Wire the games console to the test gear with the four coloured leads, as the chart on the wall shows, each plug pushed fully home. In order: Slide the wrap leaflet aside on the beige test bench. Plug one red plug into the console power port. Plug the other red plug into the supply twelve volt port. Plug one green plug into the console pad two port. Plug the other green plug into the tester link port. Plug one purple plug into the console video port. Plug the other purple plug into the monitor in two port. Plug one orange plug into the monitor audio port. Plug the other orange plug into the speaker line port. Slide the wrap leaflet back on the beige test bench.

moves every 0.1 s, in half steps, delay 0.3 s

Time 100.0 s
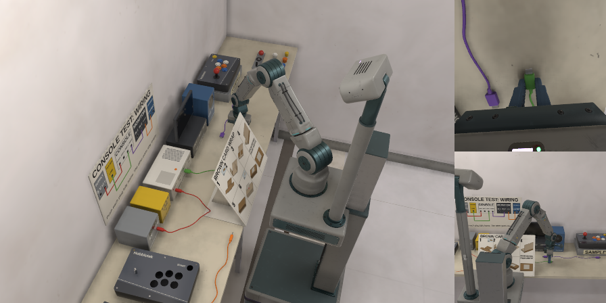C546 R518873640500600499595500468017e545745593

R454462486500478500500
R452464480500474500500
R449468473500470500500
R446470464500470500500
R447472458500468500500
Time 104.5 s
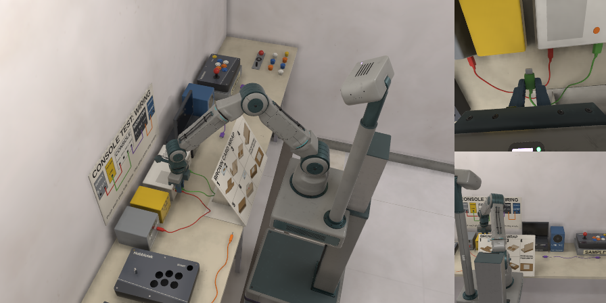C546 R453843522500600500528500596017e525736542

R480566467
R482566476
R486558486
R489546496
R490530501
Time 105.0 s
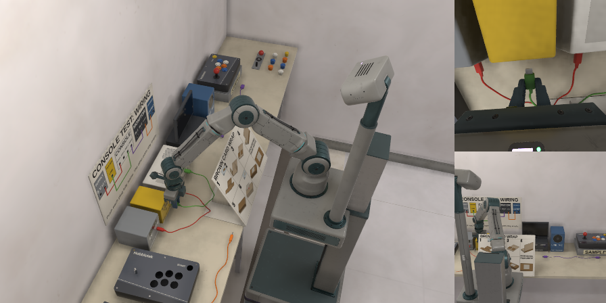C546 R448858511501600500528500596017e514747535

R493520501
R496512501
hold
R498504501
hold
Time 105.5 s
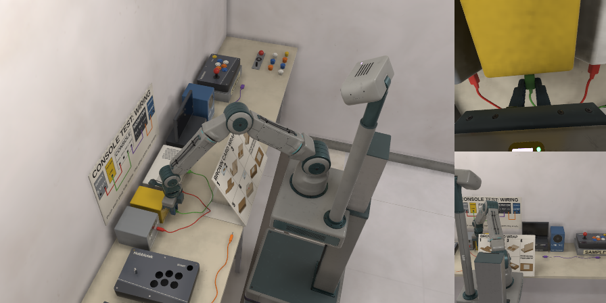C546 R447865511500600499528500596017e511752534

R497502500
hold
R496504501
R494506502
R493506504
R493504504
hold
R496502501
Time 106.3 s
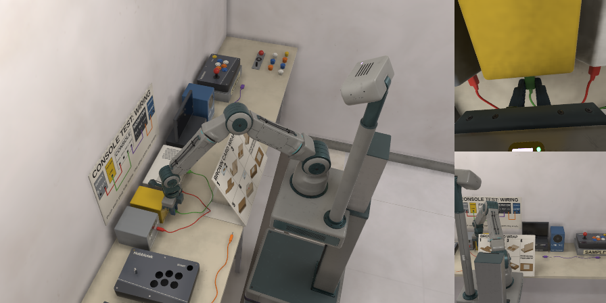C546 R446866511500600499528500596017e511753534

hold
R496502501
R496502501
R494502502
hold
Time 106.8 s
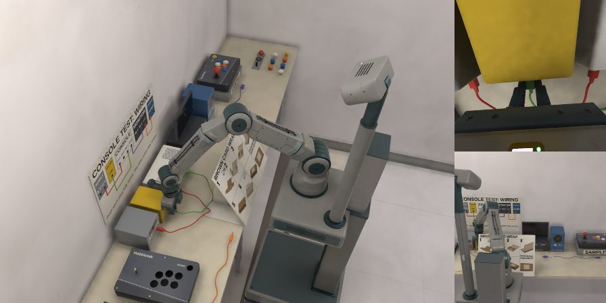C546 R445865512500600499528500596017e510753534

R496504501
R493502501
hold
R493502501
hold
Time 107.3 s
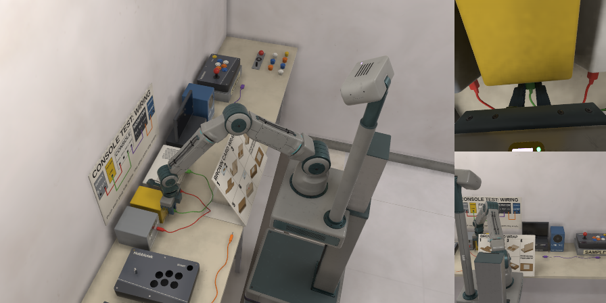C546 R445866512500600499528500596017e510753534

R494502502
R494502502
hold
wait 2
R491502502
hold
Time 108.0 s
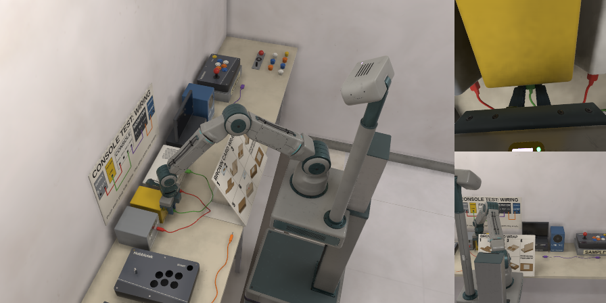C546 R444865512501600499528500596017e510754534

R490504503
hold
R490504503
hold
R488504505
R487504503
R487504503
R485504504
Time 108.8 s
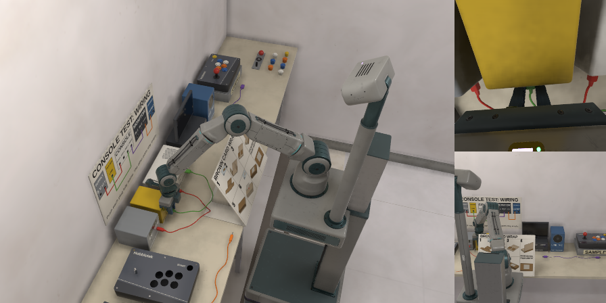C546 R444865512501600499528500596017e509755534

hold
R485504504
R487504503
hold
R488504505
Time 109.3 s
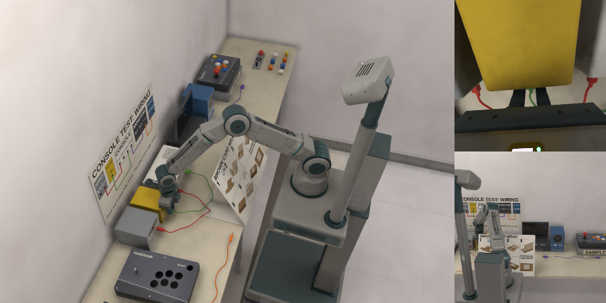C546 R443865512501600499528500596017e509755534

R487504503
R485504504
R484504506
hold
R483504504
hold
